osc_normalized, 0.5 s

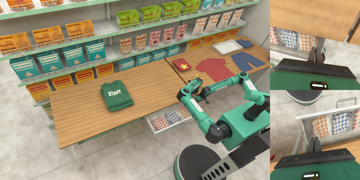R 496 -64 877, 6 16 -99, -1 99 16, 3. L 600 -69 876, -8 16 -98, -2 -99 -16, 5. Base. Camera -139 1034 2359, 56 -30 -77, -43 -90 4

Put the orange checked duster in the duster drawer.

[-0.019, -0.221, -0.196, 0.076, 0.000, 0.004, 1.00, -0.015, -0.225, -0.187, 0.066, 0.002, 0.000, 0.95, 0.000, 0.000, 0.000]
